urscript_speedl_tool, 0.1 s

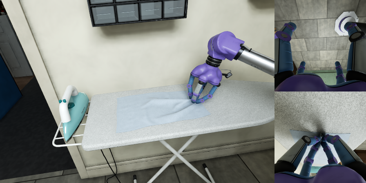R 251 456 645, -28 96 -1, -57 -17 -80, 6, tips 0 -11 180, 14 3 180, 1 15 180, -12 0 181. L -191 276 -96, 0 100 0, 65 0 76, 195, tips 0 110 179, 110 0 179, 0 -110 179, -110 0 179. Camera 1357, -4 52 85, 100 7 0

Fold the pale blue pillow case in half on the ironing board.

speedl(in_tool([0.006, -0.013, -0.007, 0.00, 0.00, 0.00]), a=5) # right
rq_move(255) # right
set_thumb([0.000, 0.017, -0.006]) # right
set_index([0.000, 0.000, 0.000]) # right
set_middle([-0.008, -0.011, -0.006]) # right
set_ring([0.014, 0.001, 0.004]) # right
speedl(in_tool([0.000, 0.000, 0.000, 0.00, 0.00, 0.00]), a=5) # left
rq_move(0) # left
set_thumb([0.000, 0.000, 0.000]) # left
set_index([0.000, 0.000, 0.000]) # left
set_middle([0.000, 0.000, 0.000]) # left
set_ring([0.000, 0.000, 0.000]) # left
